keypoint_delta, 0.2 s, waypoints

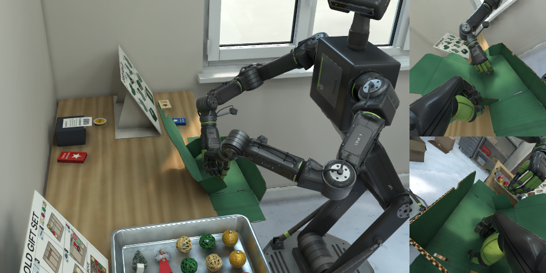R 60 973 1467, 0 100 0, 18 0 -98, 42, tips 15 18 124, 21 75 125, 4 75 125, -13 76 122, -28 78 110. L 73 874 1251, -3 100 7, 41 8 -91, 5, tips 15 -37 125, 21 -57 126, 4 -57 125, -12 -57 121, -27 -59 109. Base. Camera 1791, 1 51 86, 100 -2 0

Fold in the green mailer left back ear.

R502512502501499505502499496t501498500i499504501m500500500r500500499l500499500 L499499501503501496499501504t501500500i500500500m500500500r500499500 B500500500
